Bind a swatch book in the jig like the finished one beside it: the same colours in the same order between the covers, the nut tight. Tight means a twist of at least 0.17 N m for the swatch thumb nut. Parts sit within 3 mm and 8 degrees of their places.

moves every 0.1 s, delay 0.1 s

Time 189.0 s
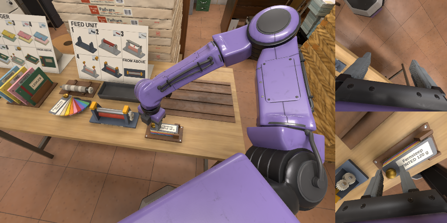C556 R484640325501600501589499455040e559542330 L371590256499600502411500455094e442499228 E473556

R500500500500478500500
hold
hold
hold
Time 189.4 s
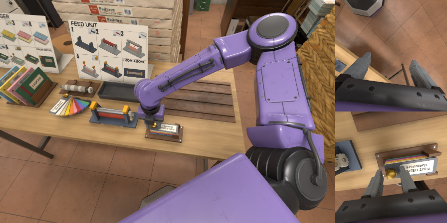C556 R484640324501600501599499490040e561545331 L371590256499600502411500455094e442499228 E473556

hold
R500500500500500500494
hold
R500500500500500500494
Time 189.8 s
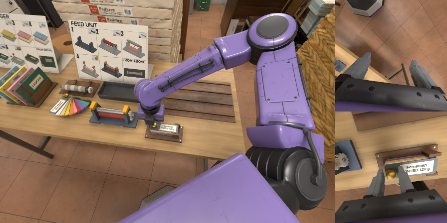C556 R484640324501600501599499490034e561546331 L371590256499600502411500455094e442499228 E473556

hold
R500500500500500500494
hold
R500499500500500500494
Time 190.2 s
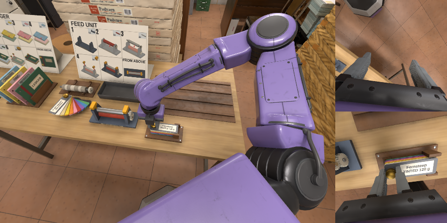C556 R484640324501600501599499490024e561546331 L371590256499600502411500455094e442499228 E473556

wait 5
R500499499
hold
hold
R500499500500508500500
R500500500500516500500
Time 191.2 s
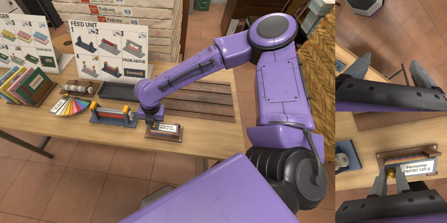C556 R484640324501600501599499490024e561545331 L371590256499600502411500455094e442499228 E473556

R501500500500523500500
R501500499500526500500
R501500499500527500500e498494498
R500500500500528500500
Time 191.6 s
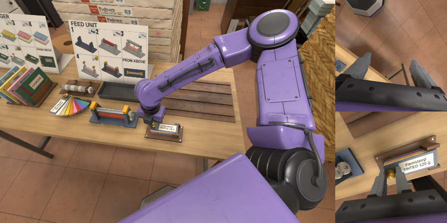C556 R485640325501600501593499464024e560542330 L372590256499600502411500455094e442499228 E473556

R500500500500528500500
R500500500500528500500
R500500500500528500500
R500500500500528500500e496492497
